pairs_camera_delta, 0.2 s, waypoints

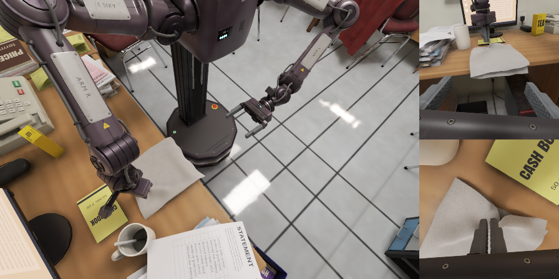R -236 172 643, -9 45 89, -96 -29 5, 4. L 109 -56 747, -82 55 -16, -55 -66 52, 110. Camera 712, 6 -48 -88

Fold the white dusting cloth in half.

R: position x=+2 y=+8 z=+1 rotation rx=-1.1 ry=+6.9 rz=+13.8 grip=+3 | L: position x=+0 y=+0 z=+0
